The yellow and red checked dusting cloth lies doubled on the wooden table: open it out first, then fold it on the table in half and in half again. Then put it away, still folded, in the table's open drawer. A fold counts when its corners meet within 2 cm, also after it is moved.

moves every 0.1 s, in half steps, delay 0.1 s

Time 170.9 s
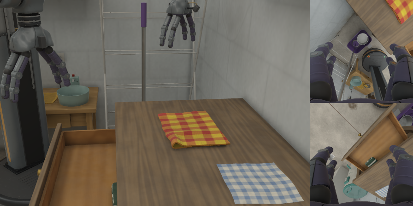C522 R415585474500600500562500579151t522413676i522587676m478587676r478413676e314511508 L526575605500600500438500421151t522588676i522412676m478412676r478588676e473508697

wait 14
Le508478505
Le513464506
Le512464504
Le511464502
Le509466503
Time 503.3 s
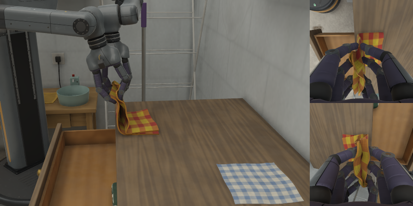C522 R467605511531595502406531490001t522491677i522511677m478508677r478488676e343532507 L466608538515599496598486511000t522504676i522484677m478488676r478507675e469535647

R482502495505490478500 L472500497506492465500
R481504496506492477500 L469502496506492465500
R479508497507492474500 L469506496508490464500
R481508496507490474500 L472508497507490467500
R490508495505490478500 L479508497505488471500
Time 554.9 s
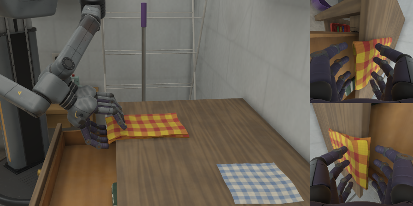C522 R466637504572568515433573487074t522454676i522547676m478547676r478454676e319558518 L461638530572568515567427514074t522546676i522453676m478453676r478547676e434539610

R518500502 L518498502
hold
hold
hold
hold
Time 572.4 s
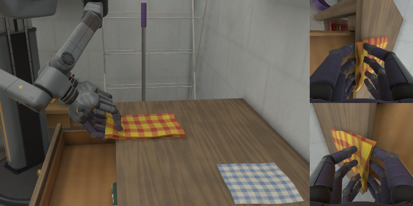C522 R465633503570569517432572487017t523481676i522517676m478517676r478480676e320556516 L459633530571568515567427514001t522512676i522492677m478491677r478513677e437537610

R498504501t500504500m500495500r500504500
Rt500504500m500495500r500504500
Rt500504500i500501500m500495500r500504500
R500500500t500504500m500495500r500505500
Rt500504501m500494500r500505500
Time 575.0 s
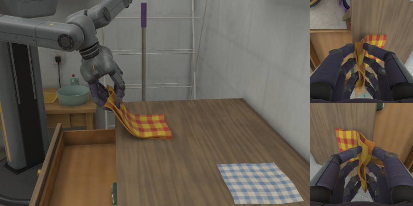C522 R467607504534594508407535485001t522495676i522515675m478508677r478488676e337537507 L462607531534594502593466512001t522511676i522491677m478491677r478512677e463525630

R508436505496502538500t500529481i500458475m500454468r500545471 L509438503495504537500
R505436504494502539500t500530481i500457474m500453467r500545470 L508438505495502537500
R503434505493502538500t500531480i500457473m500452466r500546469 L505436504497502535500
R503434505495502537500i500456472m500451465r500547468 L503436505497502535500
R500434504497500535500t500532479i500455471m500450464 L500436504497500535500t500466479
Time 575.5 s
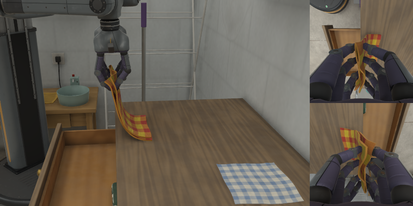C522 R467590505500600503401500487001t522495676i522515675m478509677r478489676e359524510 L463589532500600497600500510001t522511676i522491677m478491678r478511676e470523639

R496436505497500535500t500532478i500454470m500450463r500548467 L498436504497500533500r500451466
R492438505496500534500 L491438504496500531500
R489444505496500531500 L486446504497500528500
R485456503496500527500t500532479 L482458502498500523500
R484472501499500520500 L483472499498500516500
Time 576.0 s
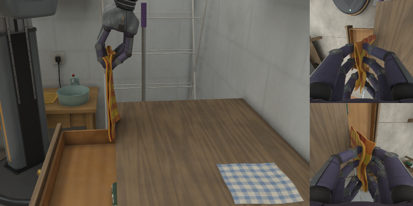C522 R464573506470595500405470488001t522495675i522515675m478509677r478489676e377513520 L460573533472596493595529510000t522511675i522491677m478490678r478511676e471523642

R490486499499500510500 L492486498
L497496499
L499500498501500502500
L500500500
hold
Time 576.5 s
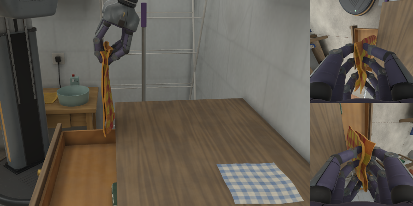C522 R462570506464593499407464488001t522495675i522516675m478509677r478489676e381510523 L458570532467594493594534510000t522510675i522491677m478490678r478511676e471523641

hold
hold
R500500500
hold
hold
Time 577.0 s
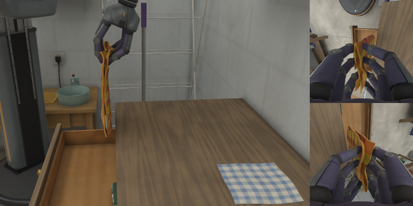C522 R462571506464593499407464488001t522495675i522516675m478509677r478489676e381510523 L458570532467594493594534510000t522510675i522491677m478490678r478511676e471523641

hold
hold
hold
hold
hold
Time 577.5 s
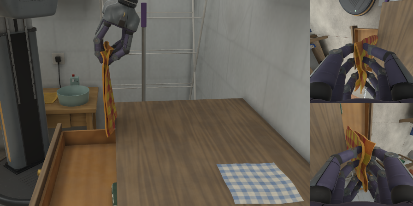C522 R462571506464593499407464488001t522495675i522516675m478509677r478489676e381510523 L458570532467594493594534510000t522510675i522491677m478490678r478511676e471523641

hold
hold
hold
hold
hold
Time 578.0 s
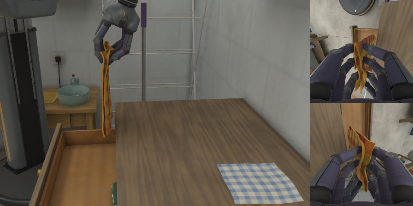C522 R462571506464593499407464488001t522495675i522516675m478509677r478489676e381510523 L458570532467594493594534510000t522510675i522491677m478490678r478511676e471523641

hold
hold
hold
hold
hold
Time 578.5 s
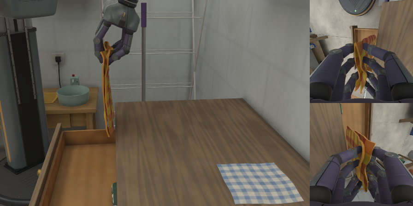C522 R462571506464593499407464488001t522495675i522516675m478509677r478489676e381510523 L458570532467594493594534510000t522510675i522491677m478490678r478511676e471523641

hold
hold
hold
hold
hold
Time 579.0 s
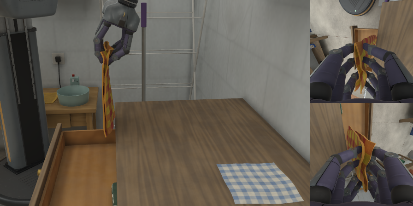C522 R462571506464593499407464488001t522495675i522516675m478509677r478489676e381510523 L458570532467594493594534510000t522510675i522491677m478490678r478511676e471523641

hold
hold
hold
hold
hold
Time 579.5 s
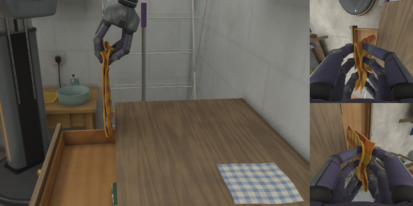C522 R462571506464593499407464488001t522495675i522516675m478509677r478489676e381510523 L458570532467594493594534510000t522510675i522491677m478490678r478511676e471523641

hold
hold
hold
hold
hold
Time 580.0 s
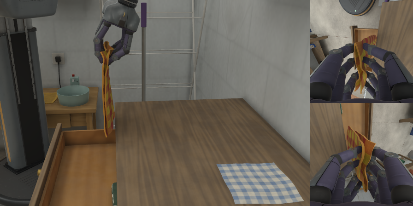C522 R462571506464593499407464488001t522495675i522516675m478509677r478489676e381510523 L458570532467594493594534510000t522510675i522491677m478490678r478511676e471523641

hold
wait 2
R498500501 L498500501
R492508503502498503500 L492506503502500503500
R485518503504498507500 L486512504507500507500
R488524503507500507500 L488518503509500506500
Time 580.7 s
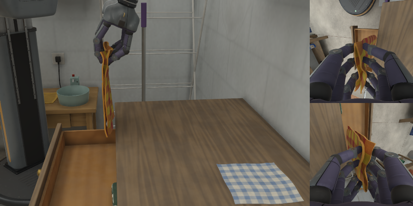C522 R461571506463593500408464487001t522495675i522516675m478509677r478489676e381510523 L457570532466594494593535510000t522510675i522491677m478490678r478511676e470524641

R492528503506500506500 L492522503509500506500
R498528504507500503500 L498524504509500503500
R502524506506500501500 L500520504507500500500
R500514504 L500512504504500500500
hold
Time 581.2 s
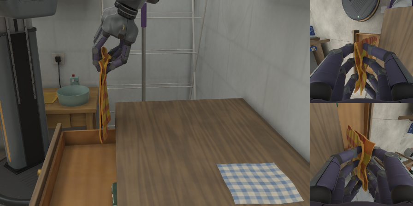C522 R460578507460591505409461485001t522495675i522516675m478509677r478489676e382514524 L455576534462593501592537513000t522510675i522491677m478490678r478511676e468525638

hold
L500498500
hold
hold
R499498498
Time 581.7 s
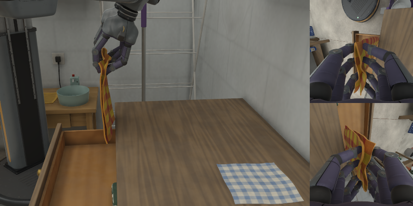C522 R459579507460591505409461485001t522495675i522516675m478509677r478489676e382514524 L455577534462593502592537513000t522510675i522491677m478490678r478511676e468525637

hold
hold
hold
hold
hold
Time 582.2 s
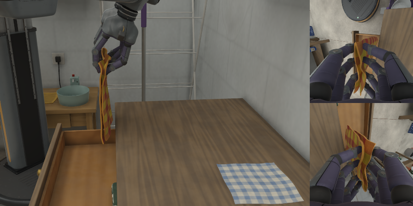C522 R459579507460591505409461485001t522495675i522516675m478509677r478489676e382514524 L455577534462593502592537513000t522510675i522491677m478490678r478511676e468525637

hold
hold
hold
hold
hold
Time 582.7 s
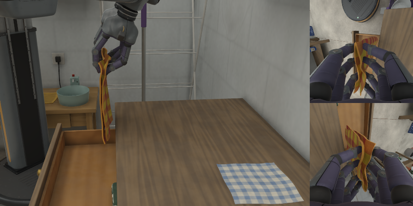C522 R459579507460591505409461485001t522495675i522516675m478509677r478489676e382514524 L455577534462593502592537513000t522510675i522491677m478490678r478511676e468525637

hold
hold
hold
hold
hold
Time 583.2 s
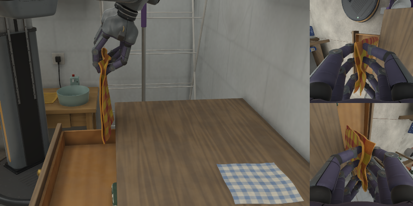C522 R459579507460591505409461485001t522495675i522516675m478509677r478489676e382514524 L455577534462593502592537513000t522510675i522491677m478490678r478511676e468525637

hold
hold
hold
hold
hold
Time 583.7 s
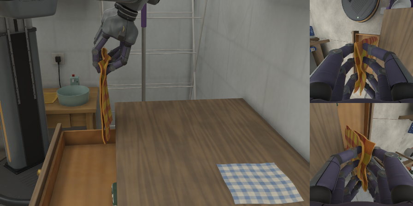C522 R459579507460591505409461485001t522495675i522516675m478509677r478489676e382514524 L455577534462593502592537513000t522510675i522491677m478490678r478511676e468525637

hold
hold
hold
hold
hold
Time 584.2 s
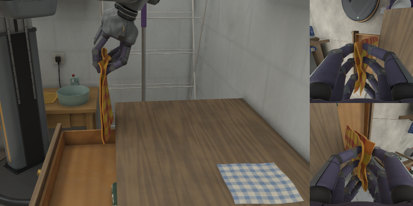C522 R459579507460591505409461485001t522495675i522516675m478509677r478489676e382514524 L455577534462593502592537513000t522510675i522491677m478490678r478511676e468525637

hold
hold
hold
hold
R516500502502500499500 L516502502
R531502504502500496500 L534502504499500498500
